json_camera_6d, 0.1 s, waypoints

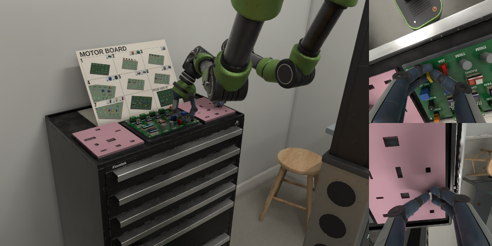R 145 -86 1508, -1 90 44, 77 -28 58, 1, tips 0 -9 145, 12 8 147, -12 9 146. L 3 -18 1342, 5 92 39, -97 14 -20, 0, tips 0 8 145, 12 -4 145, -12 -9 146. Base. Camera 593, 3 -90 -43
{"right": {"position": [0.145, -0.086, 1.508], "rotation": [-0.644, -0.343, 0.684, 0.765, -0.279, 0.580], "gripper": 0.001, "thumb": [0.000, -0.009, 0.145], "index": [0.012, 0.008, 0.147], "middle": [-0.012, 0.009, 0.146]}, "left": {"position": [0.003, -0.018, 1.342], "rotation": [0.241, 0.372, -0.896, -0.969, 0.135, -0.204], "gripper": 0.000, "thumb": [0.000, 0.008, 0.145], "index": [0.012, -0.004, 0.145], "middle": [-0.012, -0.009, 0.146]}, "base": [0.000, 0.000, 0.000]}

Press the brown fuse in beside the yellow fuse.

{"right": {"position": [0.145, -0.090, 1.506], "rotation": [-0.644, -0.346, 0.682, 0.765, -0.278, 0.581], "gripper": 0.000, "thumb": [0.000, -0.001, 0.141], "index": [0.012, -0.002, 0.143], "middle": [-0.012, 0.000, 0.143]}, "left": {"position": [0.001, -0.036, 1.333], "rotation": [0.249, 0.370, -0.895, -0.967, 0.145, -0.209], "gripper": 0.004, "thumb": [0.000, 0.012, 0.144], "index": [0.012, -0.008, 0.144], "middle": [-0.012, -0.013, 0.145]}, "base": [0.000, -0.001, 0.000]}
